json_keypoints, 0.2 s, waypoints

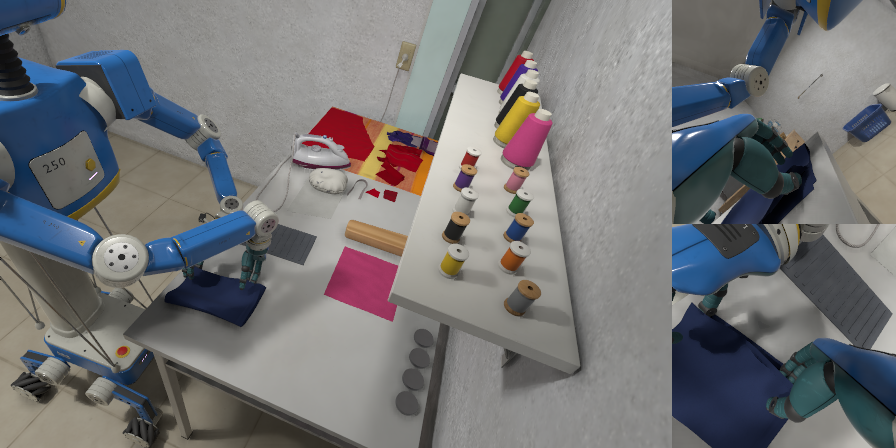R 546 50 40, 1 -67 -74, -1 74 -67, 24, tips 15 27 124, 21 67 125, 4 66 125. L 391 32 32, 1 -67 -74, 0 74 -67, 25, tips 15 -27 124, 21 -67 125, 4 -67 125. Base. Camera 843 -543 917, -10 73 -68, 94 29 16
{"right": {"points": [545.0, 130.9, 129.0, 546.1, 33.9, 55.0, 545.7, 66.8, 25.2], "thumb": [14.9, 27.0, 124.4], "index": [21.1, 66.6, 125.1], "middle": [4.3, 66.3, 125.2]}, "left": {"points": [390.8, 112.3, 120.8, 391.4, 48.5, 16.7, 391.5, 15.4, 46.6], "thumb": [15.0, -27.1, 124.3], "index": [21.3, -66.5, 125.3], "middle": [4.1, -66.7, 125.5]}, "base": [0.0, 0.0, 0.000]}

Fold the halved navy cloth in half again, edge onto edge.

{"right": {"points": [542.5, 155.7, 139.5, 543.6, 59.4, 64.7, 543.4, 92.1, 35.5], "thumb": [15.1, 27.0, 124.4], "index": [20.8, 66.5, 124.9], "middle": [4.1, 66.2, 124.9]}, "left": {"points": [388.4, 137.7, 130.7, 388.9, 73.8, 26.7, 389.1, 40.7, 56.6], "thumb": [15.6, -26.7, 124.5], "index": [21.4, -66.7, 125.4], "middle": [4.0, -66.6, 125.5]}, "base": [0.0, -0.2, 0.000]}
